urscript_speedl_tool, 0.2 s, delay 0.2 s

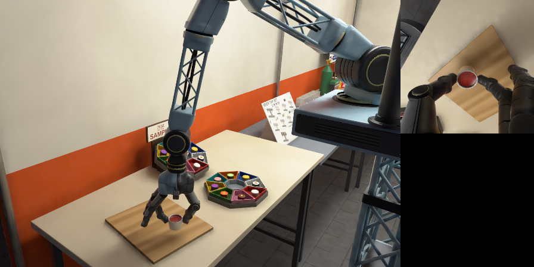R -73 632 919, -3 100 0, -100 -3 -1, 42, tips 0 -34 175, 30 97 175, 0 32 178, -30 100 175. Camera 717, 0 34 94, 100 -1 0

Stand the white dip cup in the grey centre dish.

speedl(in_tool([-0.114, -0.074, -0.008, -0.01, 0.00, 0.08]), a=5)
rq_move(209)
set_thumb([0.000, 0.000, 0.000])
set_index([0.000, 0.000, 0.000])
set_middle([0.000, 0.000, 0.000])
set_ring([0.000, 0.000, 0.000])
